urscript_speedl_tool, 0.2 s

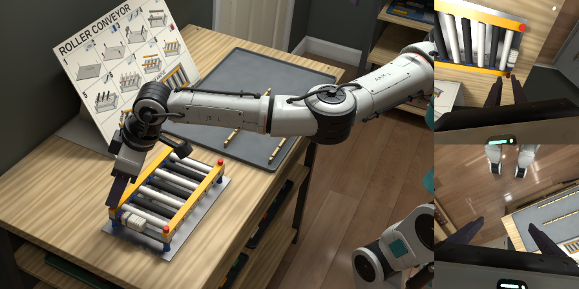R 446 629 1385, 0 100 0, -86 0 -51, 128. L -173 817 799, -33 94 5, -13 1 -99, 25. Base. Camera 1732, 3 64 76, 100 -4 0

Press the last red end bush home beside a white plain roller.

speedl(in_tool([0.000, 0.000, 0.000, 0.00, 0.00, 0.00]), a=5) # right
rq_move(0) # right
speedl(in_tool([0.012, -0.212, -0.058, 0.02, 0.09, 0.09]), a=5) # left
rq_move(205) # left
set_base([0.000, 0.000, 0.00])
